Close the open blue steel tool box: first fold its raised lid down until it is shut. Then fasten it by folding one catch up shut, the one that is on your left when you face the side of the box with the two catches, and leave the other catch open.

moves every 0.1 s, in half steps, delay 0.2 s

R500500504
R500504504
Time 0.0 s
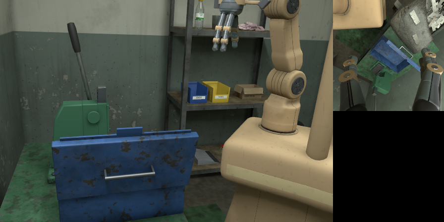C518 R541518442500600500452500412106t500437622i510562623m490562623e579492464

R500516504e498516498
R500530502e496534498
R500544502e502542500
R500554504e508538505
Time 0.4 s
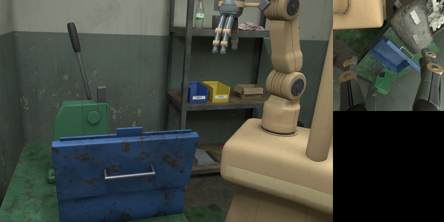C518 R541521442500600500452500412106t500437622i510562623m490562623e579495464

R500552504e508538505
R500544504e502540500
R500538504e498542498
R498540504e498542498
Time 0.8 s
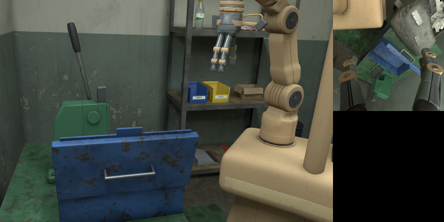C518 R541532442500600500452500412106t500437622i510562623m490562623e581503465

R500540502e498542498
R500540504e498542500
R500540504e498542500
R500532504e492544495
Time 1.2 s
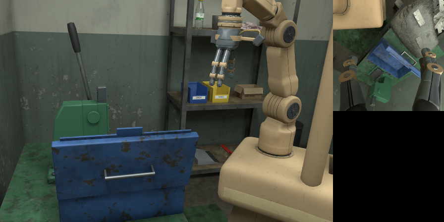C518 R541541442500600500452500412106t500437622i510562623m490562623e581513465

R500518502e488534493
hold
hold
hold
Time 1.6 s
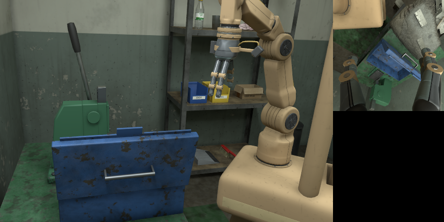C518 R541546442500600500452500412106t500437622i510562623m490562623e579519464

R496502506500506500500t500506500i500494500m500494500
R489504509500512502500t500512500i500489500m500489500
R481510511502524502500t500511500i500489500m500489500
R473514508504536502500t500510499i500490499m500490499
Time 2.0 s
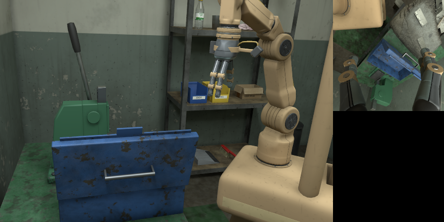C518 R540546442499600500448500414100t500442623i510557624m490557624e579519464

R466518505504546504500t500507499i500490499m500490499
R459522507503552508500t500506500i500489500m500489500
R457524507501554510500t500505500i500490500m500490500
R458522505499556510500t500506500i500495500m500495500
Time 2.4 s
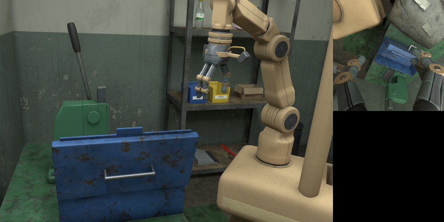C518 R533550444497600504423500436076t500453622i510544623m490544623e576520463

R456522501497556510500t500507500i500496500m500496500
R454522499495556512500t500500501i500496500m500496500
R452520498493556514500t500512500i500486499m500486499
R452520498491556513500t500501500i500499500m500499500
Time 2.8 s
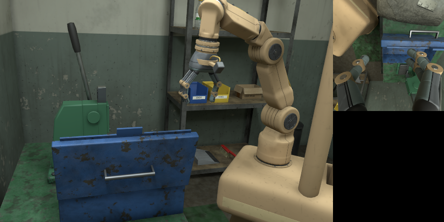C518 R525555444493600505405495468065t500459622i510538623m490538623e572522462

R452520496489556515500t500501499i500501500m500501500
R452518494485558515500t500499499i500506500m500506500
R450518494483558515500
R448516494481558515500t500501500i500502500m500502500
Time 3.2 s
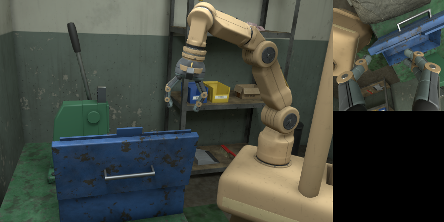C518 R513560442484599502403484517059t500461622i510535623m490535623e567525461

R446514492479558514500
R447512490477558514500
R451512490475554514500
R453512490475548514500
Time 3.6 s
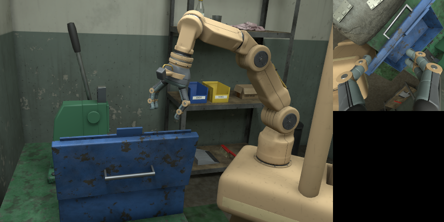C518 R501563440474597497422481559060t500462622i510536623m490536623e562528460

R456512493479542510500
R462512495481534509500
R470510498485524507500
R480506501490516505500
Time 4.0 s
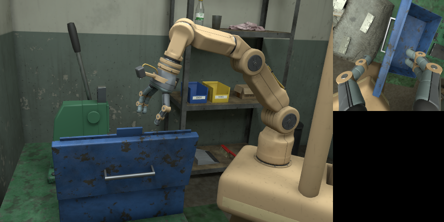C518 R492566438465593491446488583060t500462622i510536623m490536623e559530460

R490504501
hold
hold
hold
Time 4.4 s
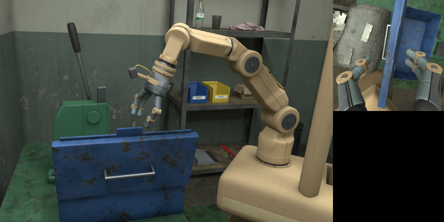C518 R489567437462592490452490587060t500462622i510536623m490536623e559531460

hold
hold
R502500504
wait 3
R492512503
R486526505498502498500
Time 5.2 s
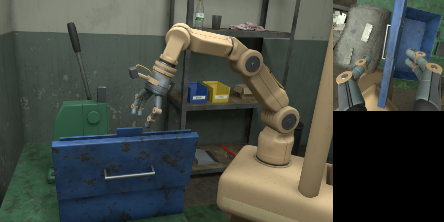C518 R489567437462592490452490587060t500462622i510536623m490536623e559531461

R480540505498502496500
R478552504496500496500
R479552512494500496500
R480544527492504493500
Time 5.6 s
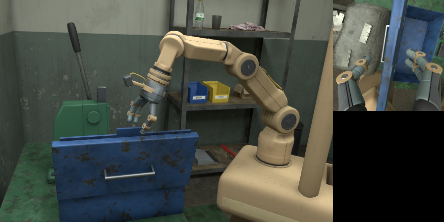C518 R485576438465593489453493588060t500462622i510536623m490536623e555534461

R474526554488514495500
R470512580484522499500
R469504594480524503500
R467502598478522504500
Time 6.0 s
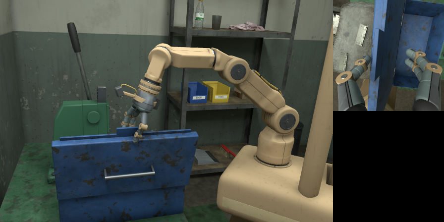C518 R480582448466593484461502592061t500461622i510536623m490536623e551537466

R467510600477518506500t500502500
R467522600477516506500
R469536598477516506500
R473548594477516508500
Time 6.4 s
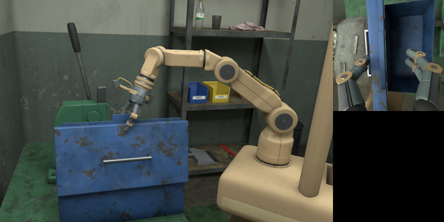C518 R472585469460588472474518595060t500462622i510536623m490536623e548541479

R476558586477516510500
R478566579477518508500
R481572569475520508500
R486572559473522508500
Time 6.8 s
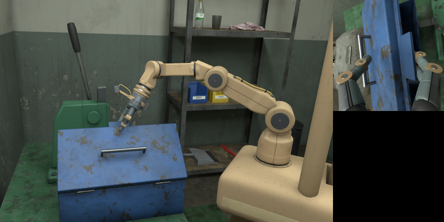C518 R467597488452579462484534593060t500463622i510537623m490537623e544552491

R491568545473522506500
R494562534474522504500
R494558524476518504500
R497552516478516504500i500498500
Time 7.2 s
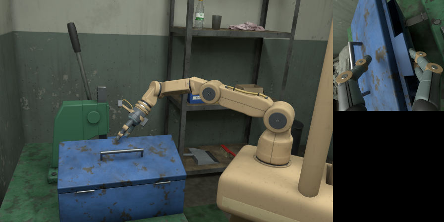C518 R464612498442568456496552585061t500463622i510538623m490537623e544565499

R497536512476518504500
R495520510474518504500i500497500
R497514508480514505500m500498501
R498514504488508503500
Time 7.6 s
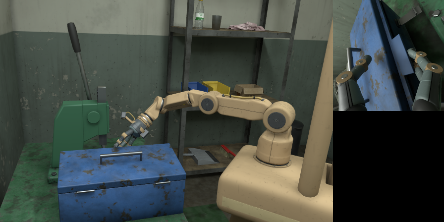C518 R463621502434557452505568574061t500463622i510538623m490538623e545575503

R500512500494504502500i500496500
R500510500
R500508498500502500500m500497500
R500506498
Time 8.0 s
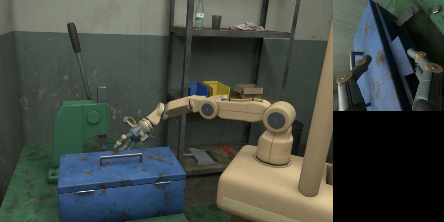C518 R463623502431553451506572569061t500463622i510538623m490538624e546579503

R500504498i500495500m500497500
R500502498m500497500
R502504498
R502504498502500500500
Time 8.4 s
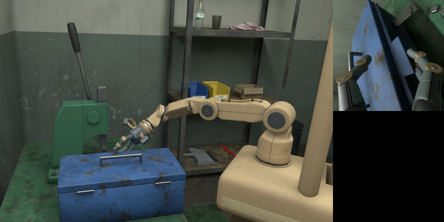C518 R463625502431553452507572569060t500463622i510538623m490537623e546579503

R500504498m500497499
R500504498
R502504498500500500500
R502504500m500501500
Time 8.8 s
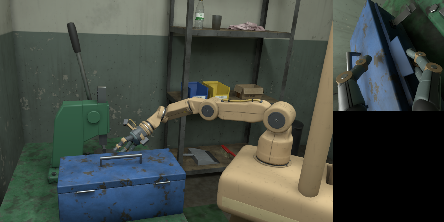C518 R463626502430554452507571570058t500463622i510536623m490535623e546579503

hold
R500502500i500499500m500502501
Ri500502500
hold
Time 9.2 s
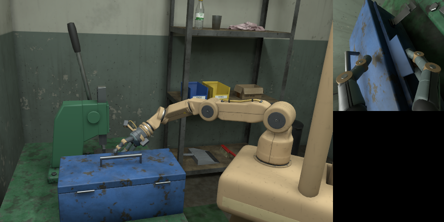C518 R463627502430554452507571570058t500463622i510534623m490536623e546580503

R502500502i500503500
hold
R502500504500502500500
R505498510502502498500
R509498519504502496500
R514500531504504494500
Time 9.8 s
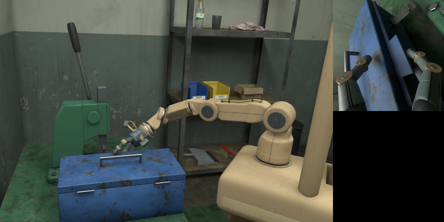C518 R463627502430554453508571570059t500463622i510537623m490537623e546578503

R519502540506504494500
R523504542506502494500
R525506544506502496500
R530514550508502499500
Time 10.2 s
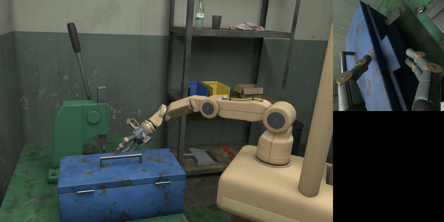C518 R466627509431558457512568572060t500463622i510537623m490537623e547577506

R536522557508502501500
R540530551506502500500
R541536541504502498500
R538540531
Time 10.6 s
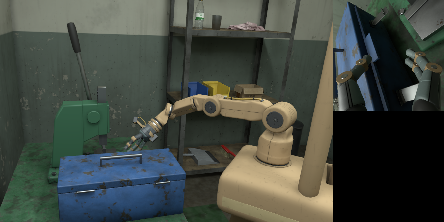C518 R472630519431561460513564575060t500463622i510537623m490537623e550578509

R535542521500500496500
R527534514498500494500
R519524509
R510512503500502498500
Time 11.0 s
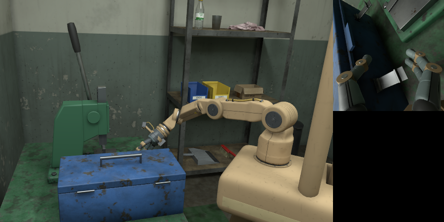C518 R481640526432562462515563576060t500463622i510537623m490537623e555584513

R504504500
hold
hold
R503500492498496498500
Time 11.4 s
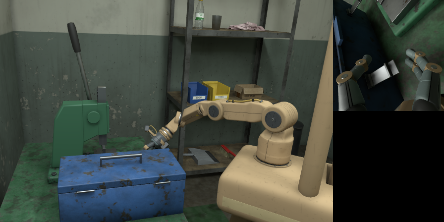C518 R483642526432563462517563576060t500463622i510537623m490537623e555583514

R503500482496492494500
R504492474495490492500
R504482472492490493500
R505468480490492495500
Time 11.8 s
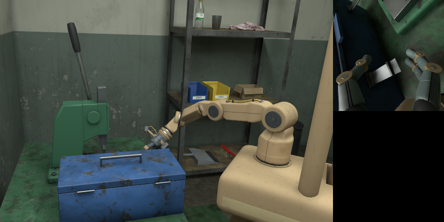C518 R483642524436565459516564575060t500463622i510537623m490537623e554582513

R505456492492496497500
R504452494496494500500
R507452490498488504500
R509454485497482508500
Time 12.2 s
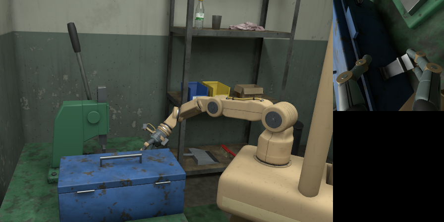C518 R484635520440564452514567573060t500463622i510537623m490537624e553575513

R511458481497480510500
R514466477497482510500
R514474475495484508500
R514482477494486504500m500500499
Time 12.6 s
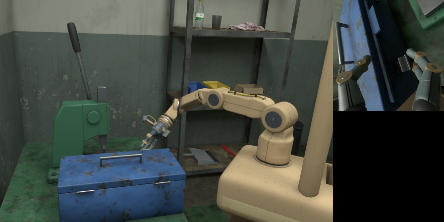C518 R486625516443561444501568573060t500463622i510537623m490537624e554569513

R512488479494488502500
R507490482494490502500
R505494486
R504498494496498500500
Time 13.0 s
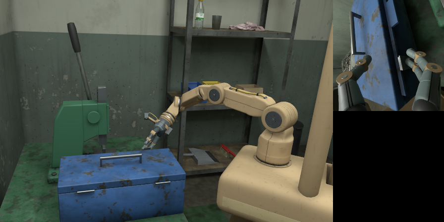C518 R489621511447557437492571570060t500463622i510537623m490537623e554567513

R502498498498498500500
R502500500m500499501
Rm500498501
R502500502
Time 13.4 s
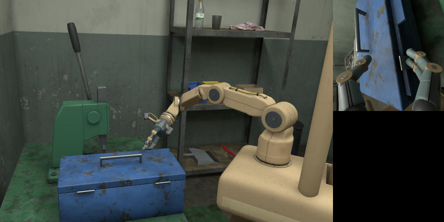C518 R489621509448556435491572569061t500463622i510537623m490538623e553567513

R501496512504502502500
R502492522508504507500t500496500i500503500m500501500
R500480530509504511500t500491500i500508500m500508500
R494464534509504513500t500486500i500514500m500514500
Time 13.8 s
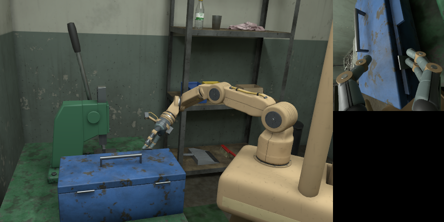C518 R489620511447556436490570570060t500463622i510537623m490537623e554567513

R486442529507504517500t500485500i500517500m500518500
R480424523505504518500t500484501i500518500m500518500
R481416519505504518500t500486500i500513499m500513499
R485420515503502518500m500507499
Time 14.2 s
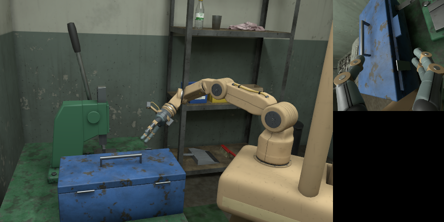C518 R486608518438553442484564575096t500445623i510556624m490556624e556561514

R491438511501502514500i500502500
R495462508501502510500
R498482504
hold
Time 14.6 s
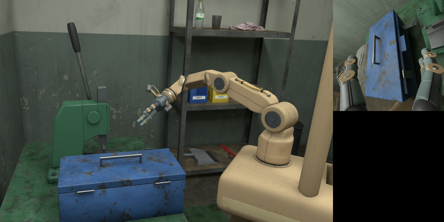C518 R484594520432548444479560577106t500436622i510563623m490562623e558556514

hold
hold
hold
hold
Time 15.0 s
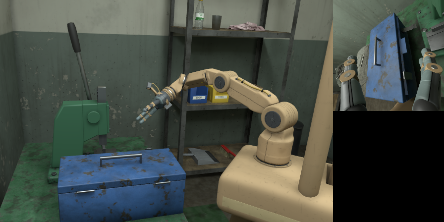C518 R484594520432547444479560577106t500436622i510563623m490562623e558556514

hold
hold
hold
hold
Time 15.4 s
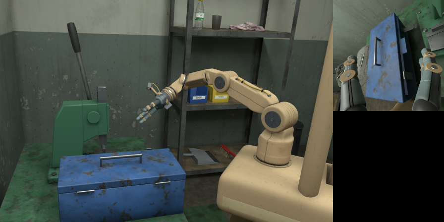C518 R484594520432547444479560577106t500436622i510563623m490562623e558556514

hold
hold
hold
hold
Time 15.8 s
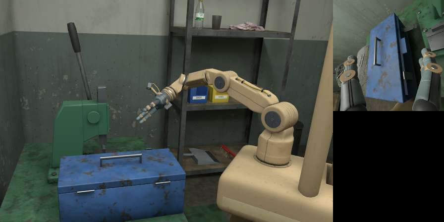C518 R484594520432547444479560577106t500436622i510563623m490562623e558556514

done
